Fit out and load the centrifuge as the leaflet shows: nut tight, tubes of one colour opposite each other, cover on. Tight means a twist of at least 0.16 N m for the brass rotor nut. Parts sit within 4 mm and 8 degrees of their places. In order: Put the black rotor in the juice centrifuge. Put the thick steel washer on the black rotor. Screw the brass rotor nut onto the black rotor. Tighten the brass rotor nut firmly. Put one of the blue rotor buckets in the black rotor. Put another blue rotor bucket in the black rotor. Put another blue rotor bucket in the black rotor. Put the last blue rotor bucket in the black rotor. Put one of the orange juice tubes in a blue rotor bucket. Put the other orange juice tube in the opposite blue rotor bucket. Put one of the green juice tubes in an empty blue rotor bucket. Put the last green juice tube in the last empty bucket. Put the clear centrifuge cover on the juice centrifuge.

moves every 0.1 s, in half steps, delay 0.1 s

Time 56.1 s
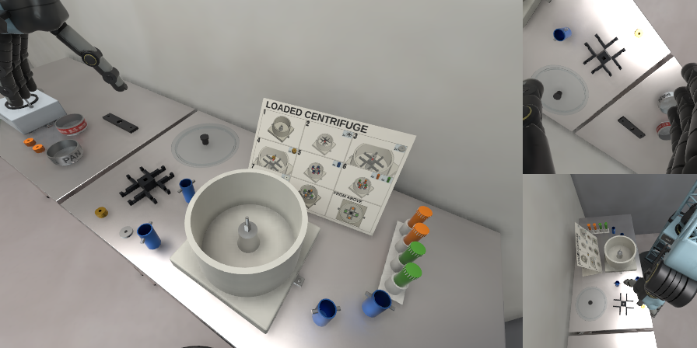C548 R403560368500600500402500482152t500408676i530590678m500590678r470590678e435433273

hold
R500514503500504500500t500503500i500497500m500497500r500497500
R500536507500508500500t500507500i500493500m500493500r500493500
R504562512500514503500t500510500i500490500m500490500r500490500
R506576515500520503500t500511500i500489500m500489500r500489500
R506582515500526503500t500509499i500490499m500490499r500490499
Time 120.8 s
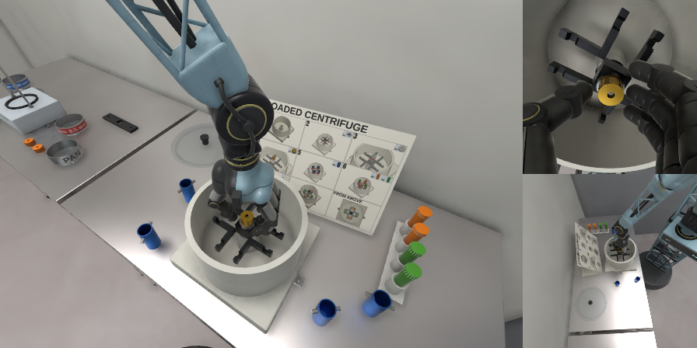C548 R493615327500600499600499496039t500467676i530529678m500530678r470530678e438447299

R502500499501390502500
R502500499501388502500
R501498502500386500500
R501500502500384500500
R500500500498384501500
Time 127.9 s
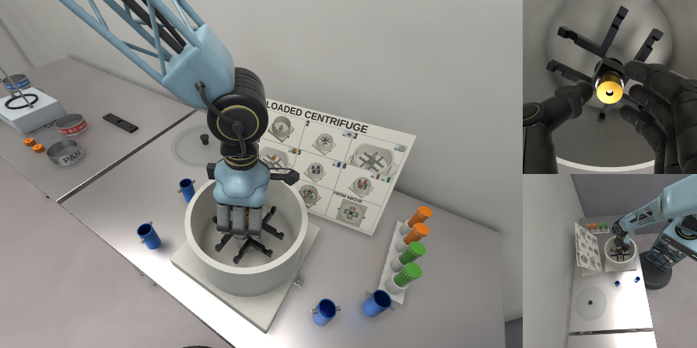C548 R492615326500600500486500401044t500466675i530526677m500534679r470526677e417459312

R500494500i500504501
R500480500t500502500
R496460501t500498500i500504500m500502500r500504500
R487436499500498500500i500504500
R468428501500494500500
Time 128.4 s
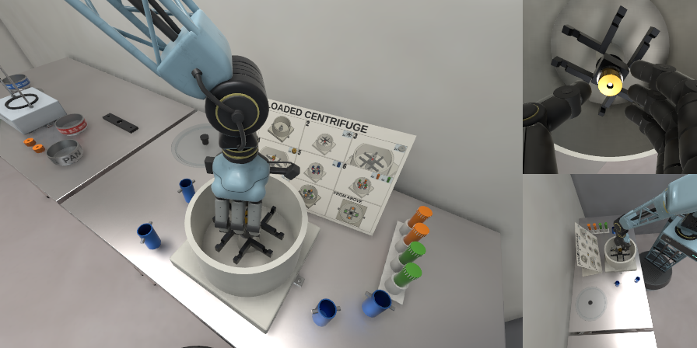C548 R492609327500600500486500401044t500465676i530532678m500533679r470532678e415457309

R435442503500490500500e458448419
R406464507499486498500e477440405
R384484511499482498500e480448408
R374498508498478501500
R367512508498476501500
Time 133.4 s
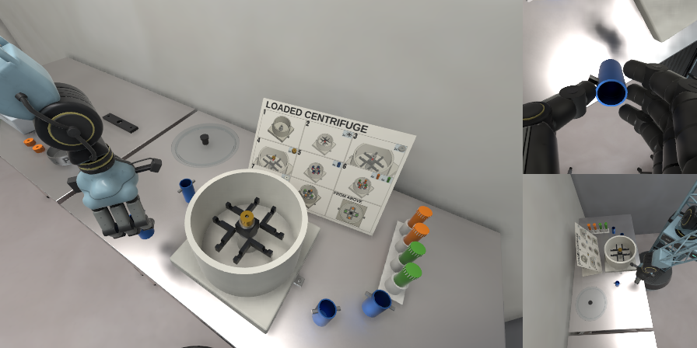C548 R426623331500600500532500405034t500472676i530524678m500529679r470524677e390451291

R500494500t500504499i500499500m500492498r500499500
R503474500500502500500t500508498i500497500m500491498r500497500
R508446501500508500500t500513496i500495499m500489497r500495499
R520412503500514500500m500488497
R534390505498520501500t500510497m500489497
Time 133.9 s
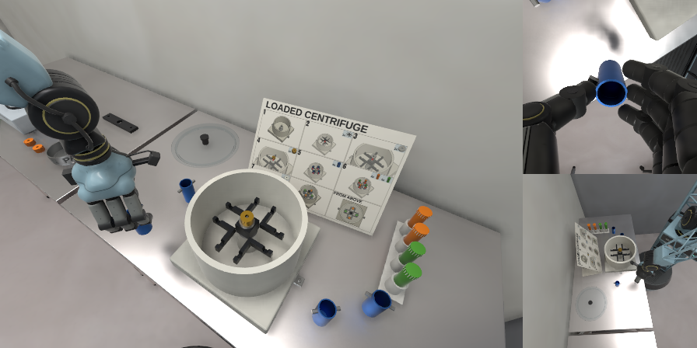C548 R427615331500600500529500404033t500473675i530521677m500529679r470522677e390448286

R558386507498526501500t500507498i500500499m500489497r500500501
R580396508497528500500t500504499i500502500m500490497r500502500e521468445
R603414511497530500500t500503500i500503501m500491498r500502501e524482475
R615428515497532500500t500502500r500502500e524492502
R626444516499532498500m500492498e527502530
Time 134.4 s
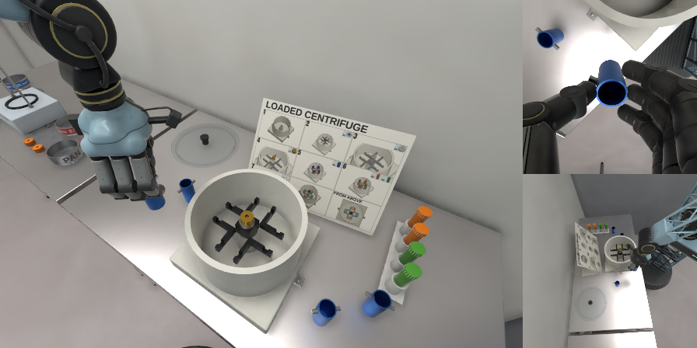C548 R445590333499600499507499400033t500472676i530522677m500529679r470522677e395438270

R628462515499530498500r500502500e522512551
R617488514499526498500t500503499i500501500m500493498e516528573
R604512513499520498500t500502499i500502500m500494498e519534580
R576538509499514498500e525536581
R551560505500510500500t500504499m500492498e526536575
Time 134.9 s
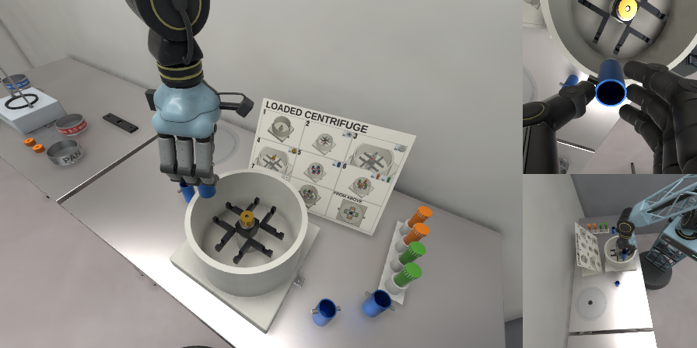C548 R474585337499600499484498401034t500471676i530524677m500528679r470524677e401442283

R524562502502506499500t500507498i500499500m500492498r500499500
R510552500t500510498i500497500m500490498r500497500
R500534497t500510497
R498522497t500508498m500491498
R497512500t500505499m500491498r500501500
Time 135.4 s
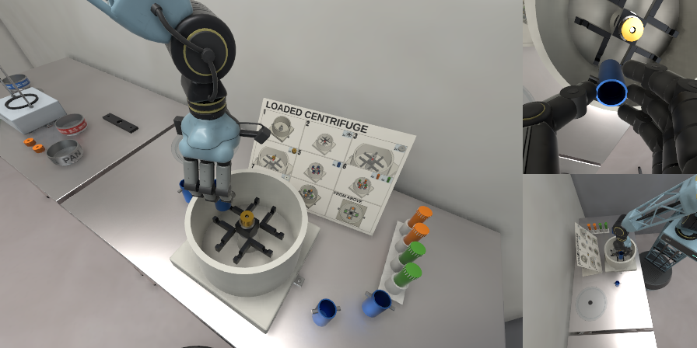C548 R478598337499600499480498402033t500473676i530522677m500529679r470522677e406449297

R500504500t500503499i500501500m500492498
Rt500502499i500502500r500502500
Rm500493498r500502500
Rt500502499i500502500
R500504500
R502518499t500505499i500500501m500492498
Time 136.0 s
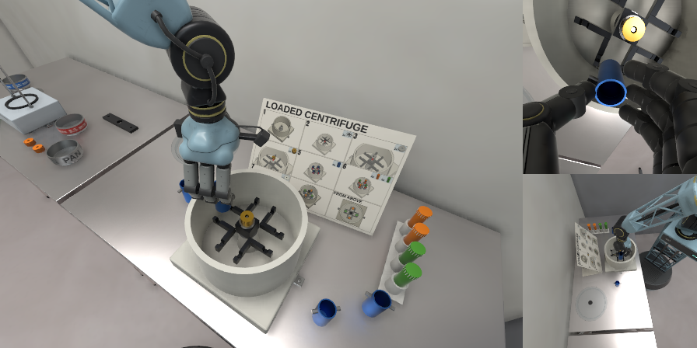C548 R478599337499600499480499402034t500471676i530524677m500528679r470524677e406450298

R500528497t500507498i500498500m500491498r500498500
R502528499t500509498
R502520499500500500500t500508498
R500518500t500506499m500492498
R499520498t500504499i500501500m500492498r500501500
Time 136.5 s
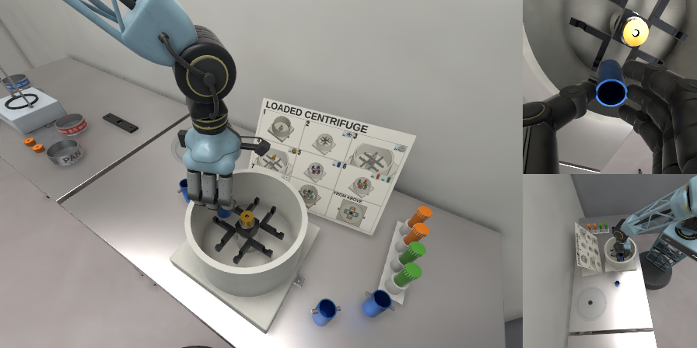C548 R479605336499600499481499402033t500472676i530522678m500529679r470522677e408452302

R499526498t500503499m500493498r500502500
R500534497t500502499i500502500
R500540500m500494498
R500542500
R500536500t500505499m500493498
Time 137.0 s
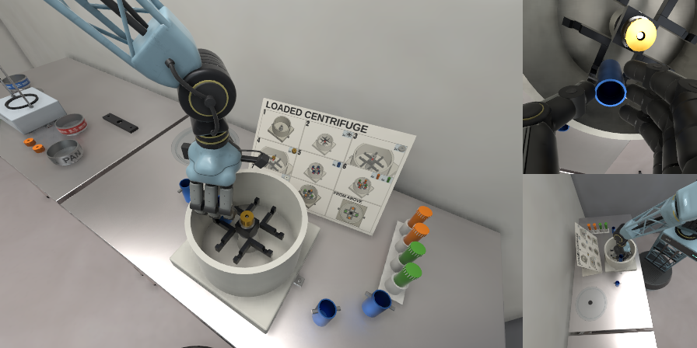C548 R478613336499600499480498402034t500471676i530524678m500528679r470524677e410456307

R500528500t500507498i500498500m500492498r500498500
R500522500t500508498m500491498
R500516500
Rt500507498m500492498
Rt500505499m500492498r500501500
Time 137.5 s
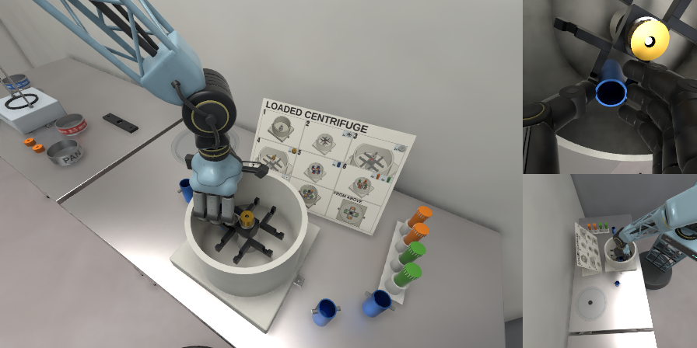C548 R479620336499600499481498402033t500472676i530522678m500529679r470522677e413460312

Rt500501500i500503501m500495499r500503501
hold
R500500500i500502500m500496499
Rt500501500i500499500m500498500r500499500
Rt500501500i500498499m500501500r500498499
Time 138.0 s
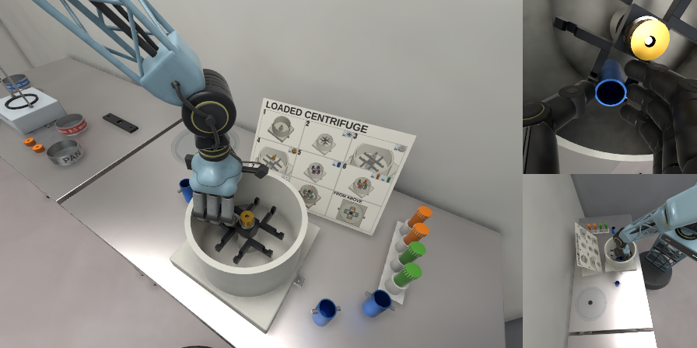C548 R478620336499600499480499402034t500471676i530524678m500529679r470525678e413460312

Rt500500499i500499500r500499499
Rt500499500m500501500
Ri500501500m500501500r500502500
R498500501t500497500i500503500m500503500r500503500
Rr500503500
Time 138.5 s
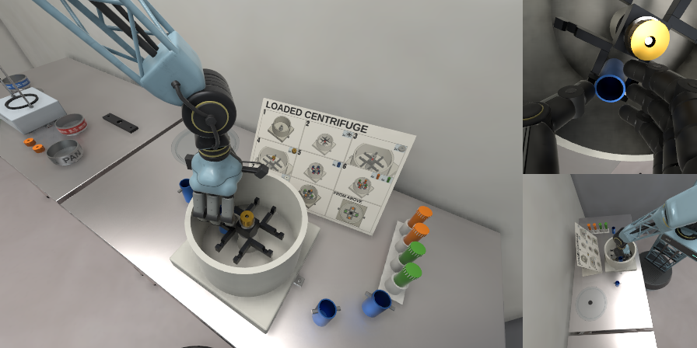C548 R479620336499600499480499402037t500470676i530524678m500530679r470524677e413460312

Rt500498500m500503500
Rm500502500
hold
hold
R500498500
R498496501
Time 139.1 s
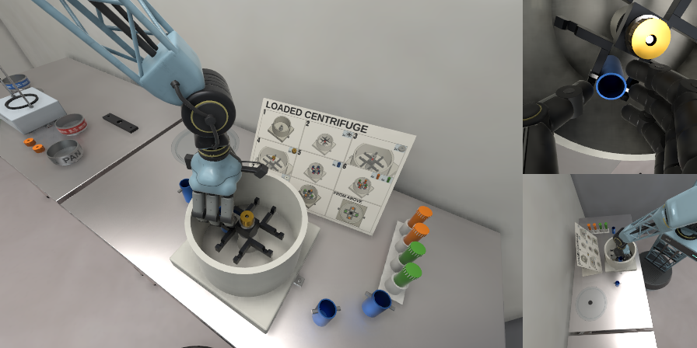C548 R478620337499600499481499402042t500468676i530526678m500533679r470527677e412460312

R498494501i500502500m500499500r500501501
R500482500t500501499m500497499r500502500
R502468499t500500499i500503500r500503500
R505442496t500497499i500505500m500501499r500506500
R512422493500498500500t500495500i500506500m500503499r500506500
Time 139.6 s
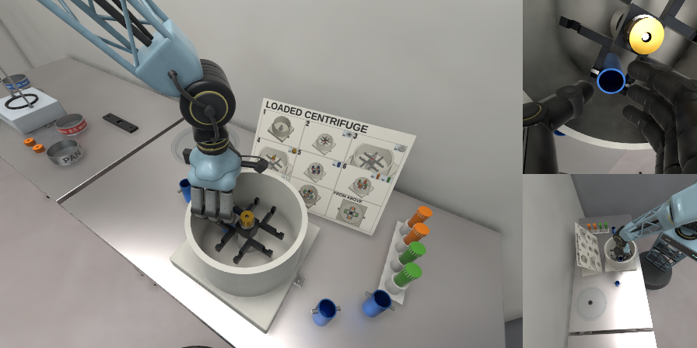C548 R478615337499600499480499402039t500468676i530529678m500531678r470529678e411458309

R542422476500492500500i500505500
R578438458498486501500m500502500
R604464446498482501500
R615482440499480498500
R614492439499478498500t500499500e572504517
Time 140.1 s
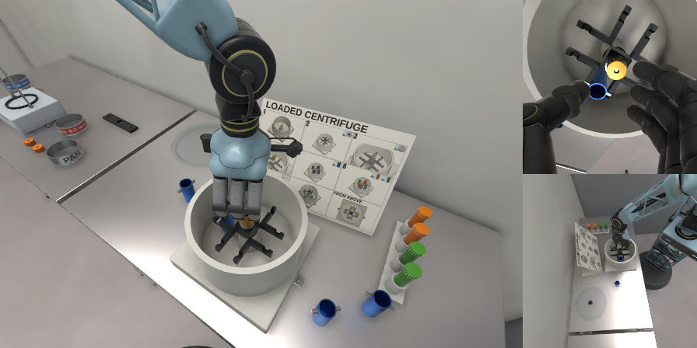C548 R494600328498600499491499400047t500464676i530534678m500534678r470534678e418448299

R609496439499476498500e571508519
R606502442500476500500e581508515
R605506443502476499500
R603508444502476499500
R600510447500476497500
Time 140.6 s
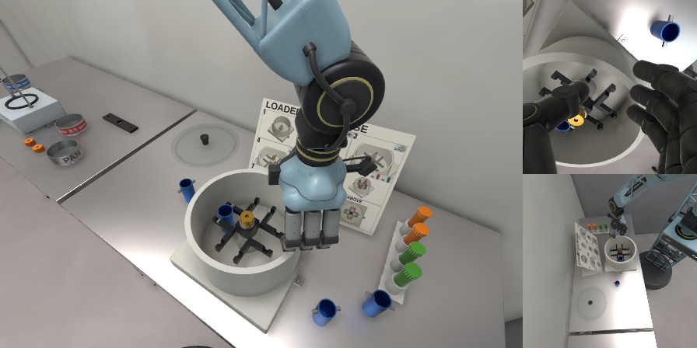C548 R522600313499600499512499401048t500464676i530534678m500535678r470534678e439449302

R597512446500476497500
R598516448502478499500
R598522448500478500500
R597532449500480500500
R592544453500480497500
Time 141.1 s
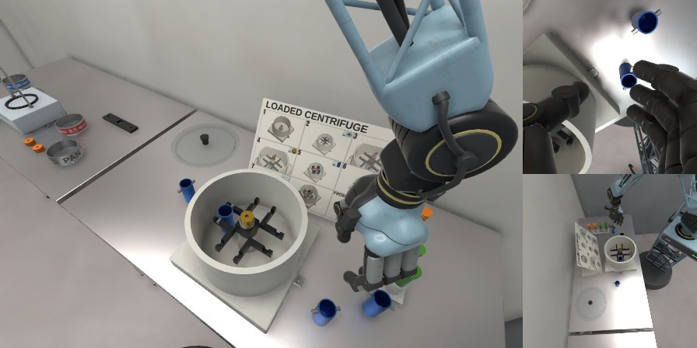C548 R547605299499600499532500405048t500463676i530534678m500535678r470534678e463453302

R588558450500482497500
R572572460502486499500
R552582469502490499500
R528572484
R511554495500498497500
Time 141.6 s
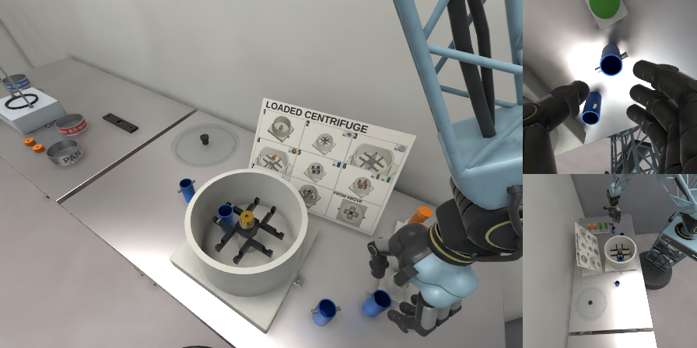C548 R565622289499600500544500410048t500463676i530534678m500535678r470534678e488465303

R503530500
hold
hold
hold
hold
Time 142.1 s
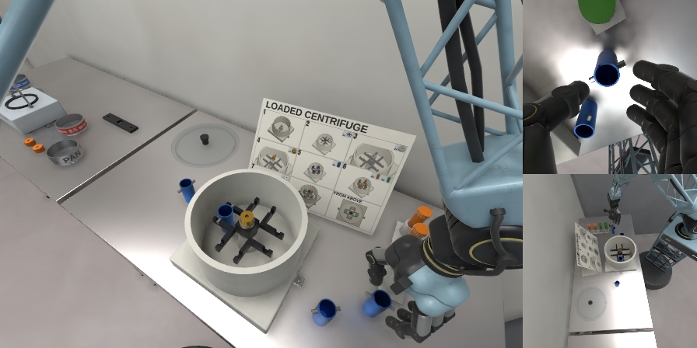C548 R566627289500600500544500410048t500463676i530534678m500535678r470534678e493469303

R502520506500492500500
R503540510500484500500
R500548510500482500500
R499540506500484500500
R498528501500490500500e517516503
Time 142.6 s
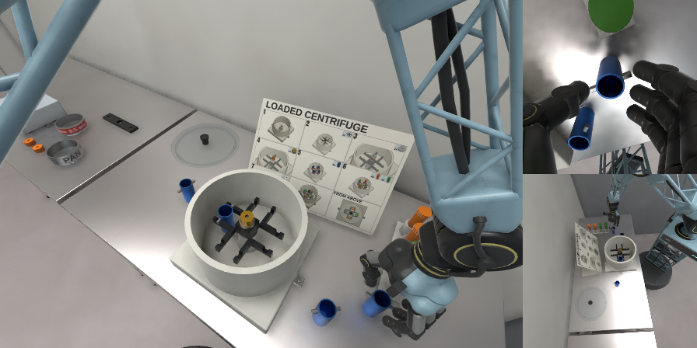C548 R566634290500600500553500415048t500463676i530534678m500535678r470534678e497472304

R501518502502494499500e511512505
R501510502e504506502
Re502502499
hold
Rt500502500i500498500m500498500r500499500
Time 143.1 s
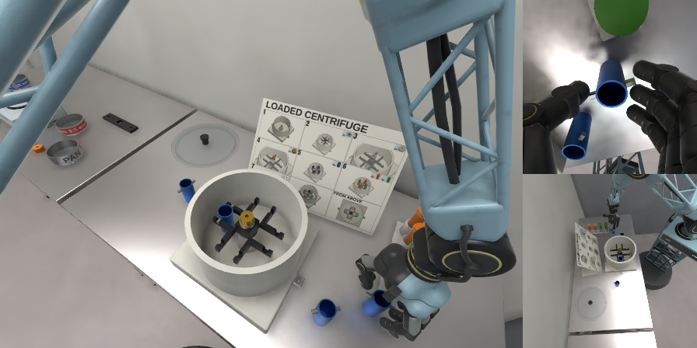C548 R566638291500600500556500417048t500463676i530534678m500535678r470534678e499475305

Rt500505500i500495500m500495500r500496500
hold
Rt500505500i500495500m500495500r500496500
Rt500505500i500495500m500495500r500496500
Rt500505500i500495500m500495500r500496500
Ri500497500m500499500r500496500
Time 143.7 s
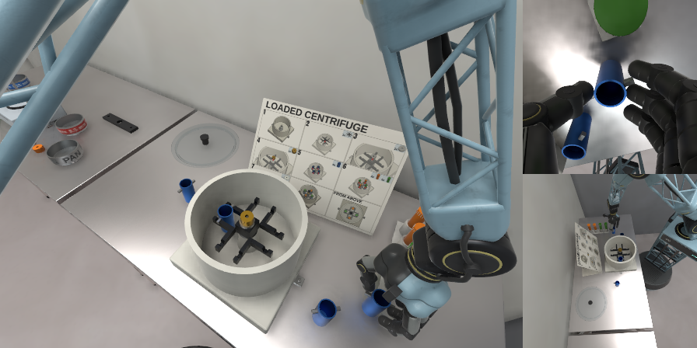C548 R566638291500600500556500417037t500469676i530528678m500529678r470529678e499475304

Rt500505499m500497499r500499500
Rt500514495i500494498m500491497r500495498
Rt500522491i500489496m500485495r500491497
Rt500518493i500492497m500486496r500493498
Rt500514495i500495499m500483496r500495499
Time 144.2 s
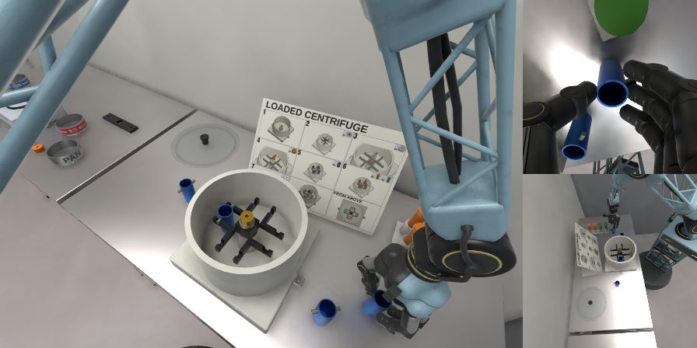C548 R566638291500600500556500417033t500475674i530521676m500531678r470523676e499475304

R500496500t500509498i500499501m500484497r500499501
R500488500t500507499i500501501m500485497r500501501
R500476500t500505499i500502501m500486497r500502501
R500454500t500503499i500504501m500488497r500503501
R500436500t500501499i500504501m500490497r500504501
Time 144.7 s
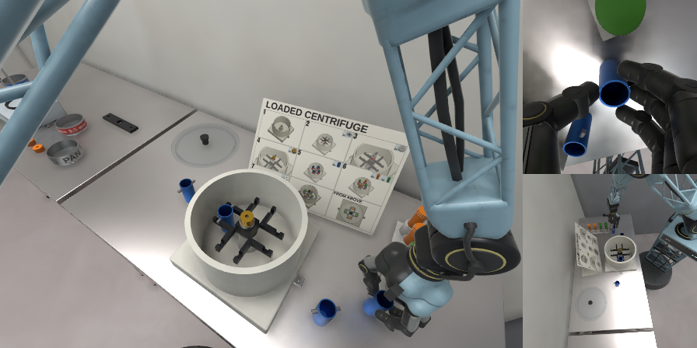C548 R566636291500600500556500417033t500476675i530517676m500532679r470519676e498474304

R500436500t500501500i500504501m500491498r500504501
R500450500t500500501i500504501r500504501
R500472500t500502500i500502501m500490498r500502501
Rt500504499
Rt500506498i500499500r500499500
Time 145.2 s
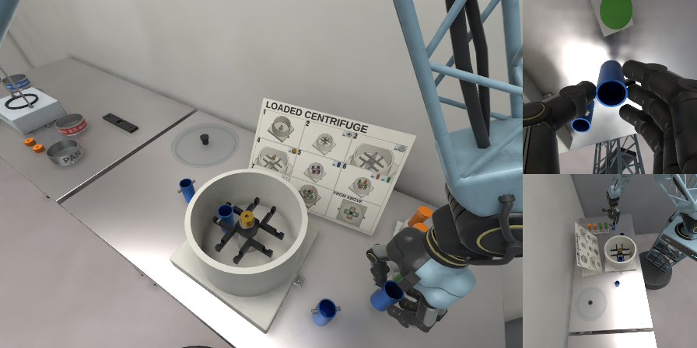C548 R566623291500600500556500417034t500472676i530522677m500529679r470524677e491466302

R500500500498500501500m500493499
Rt500505499
Rt500503499i500501500r500501500
R499488498m500493498
R498466501t500502499m500494498
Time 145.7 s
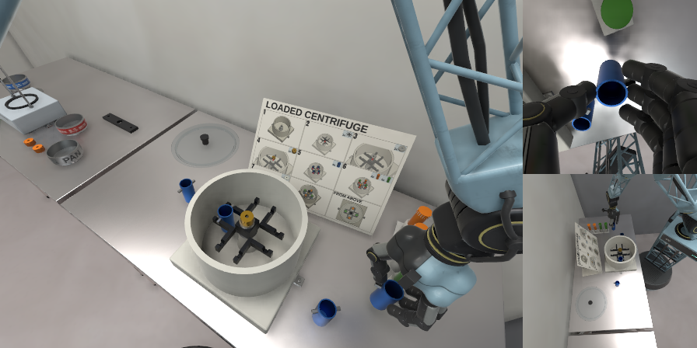C548 R566623291500600500556500417034t500472676i530522677m500530679r470524678e491467302

R489436508
R475410521t500504499m500493498
R456398535t500506499i500499500m500492498r500499500
R440400549500500500500t500508498i500498500r500498500
R425416560
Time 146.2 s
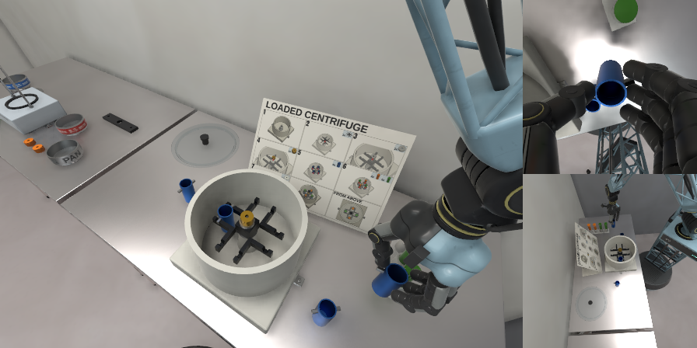C548 R562606294500600500556500417034t500471676i530523678m500529679r470525678e478457299

R415430567t500506498
R410444571t500504499i500501500m500493498r500501500
R404454573t500502499m500494498
R401460575i500502500r500502500
R398466577t500502500m500495499
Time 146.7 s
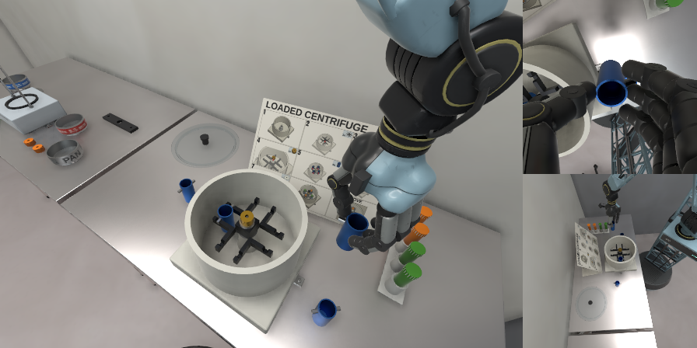C548 R541589311501600500556500417034t500472676i530522678m500529679r470524678e453445294

R398474580501500502500t500504499m500493499
R398482580t500507498i500499499m500492498r500499499
R399494579i500498500e432498503
R401512575e439508515
R416534564r500499500e456516525
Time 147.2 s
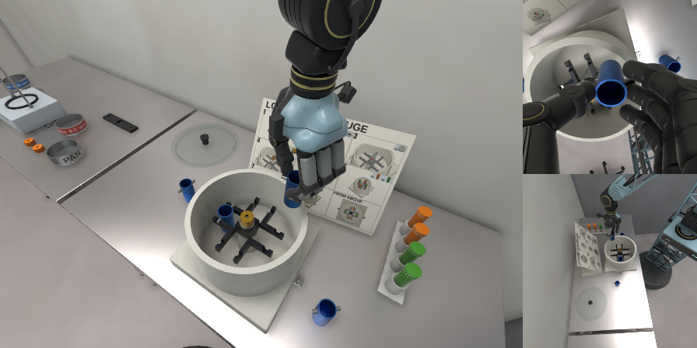C548 R515583331501600501556500417034t500472676i530522677m500529679r470524677e434441291

R443554544
R469560525
R488554511t500505499m500493498
R497540502i500501500r500501500
R499526498
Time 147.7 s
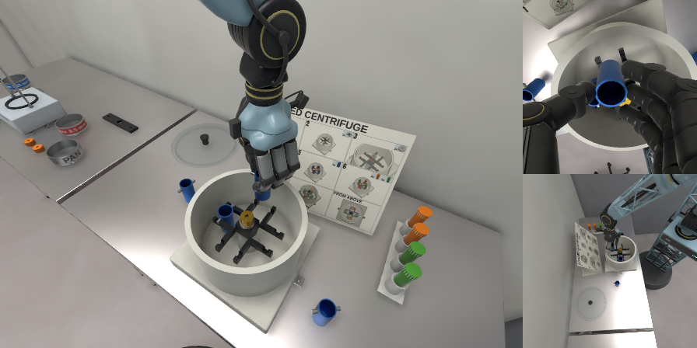C548 R502595342500600500556500417034t500472676i530521677m500529679r470523677e428447299

R502516499t500504499
hold
hold
hold
R500514497499502498500
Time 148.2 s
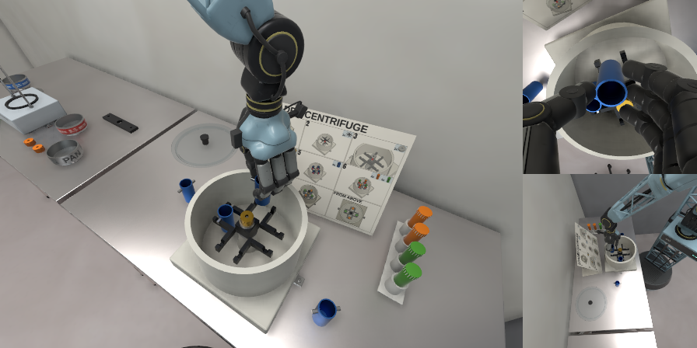C548 R502599341500600501556500417034t500472676i530522678m500529679r470524677e430449302

R500528497
R502532499
R502522499
R502518499
R500520500
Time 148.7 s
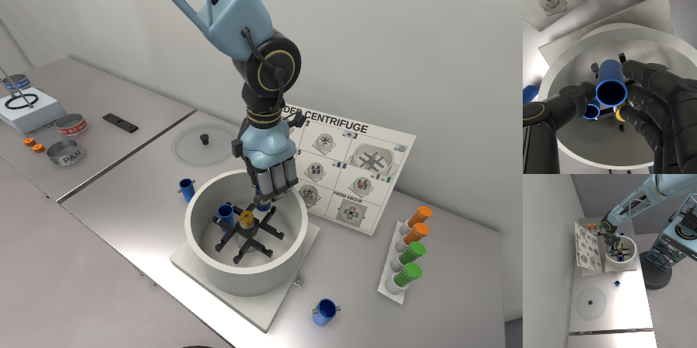C548 R502605341501600500555500417034t500472676i530522678m500529679r470524677e431451305

R501526502
R500530500
R499538498
R499542498
R500540500
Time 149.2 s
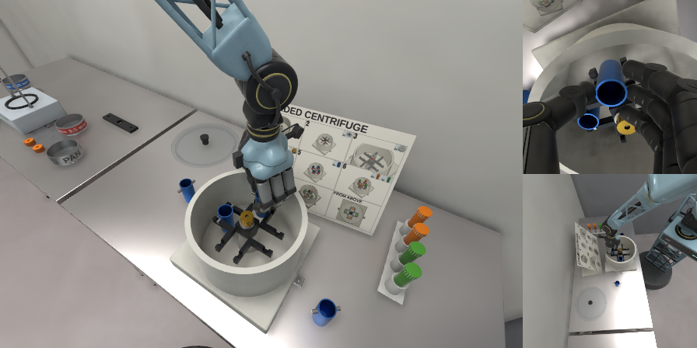C548 R502613341501600500555499417034t500472676i530522678m500529679r470524677e433455309

R500530500500500500500
R500522500
R500518500
hold
hold
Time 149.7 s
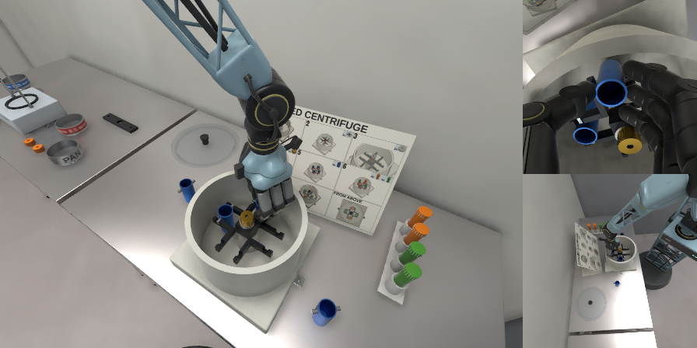C548 R502620341501600500555499417034t500472676i530522678m500529679r470524677e436459314

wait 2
R500500500m500494499
Rt500501500m500498500
Rt500499500m500501500
Ri500501500r500501500
Rt500499500i500502500m500501500r500502500
Rt500499500m500502500
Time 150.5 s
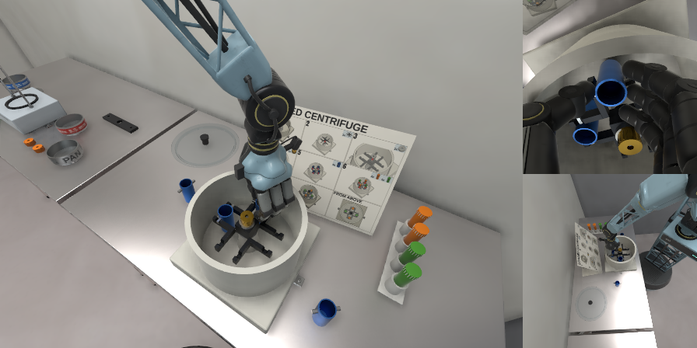C548 R502620341501600500555499417036t500471676i530522678m500530679r470524677e437459314

Rt500498500i500503500m500503500r500504500
Ri500502500
hold
Rr500504501
hold
R500500500r500504501
R500498500m500499500r500504501
R500496500r500504501
R500492500m500498500
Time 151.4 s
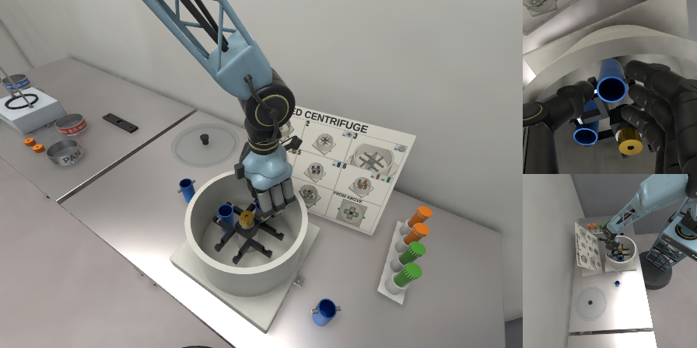C548 R502620341501600500555499417040t500469676i530525678m500532679r470527677e437459314

R500480500
R500462500t500498500i500501500m500500499r500502500
R497432502500496500500t500495499i500508500m500503499r500504500
R486414508500488500500t500494500i500509501m500504500r500504501
R455420523500462500500m500503500
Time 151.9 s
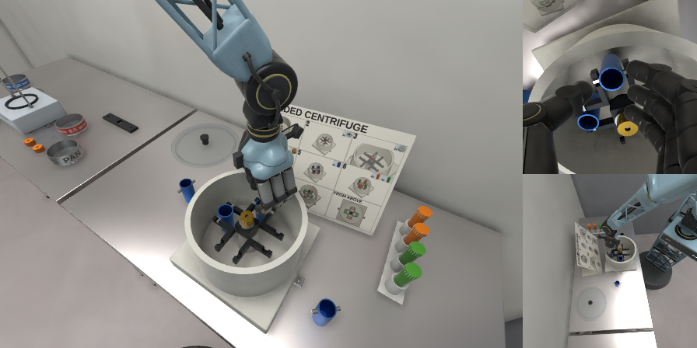C548 R502610342501600500557500418042t500467676i530529678m500532678r470531677e434455309

R423444537498434501500t500498500i500504500
R406470547498410501500t500499500r500501500
R406488547500398500500r500501500
R413500544500394500500
R416504542500392500500
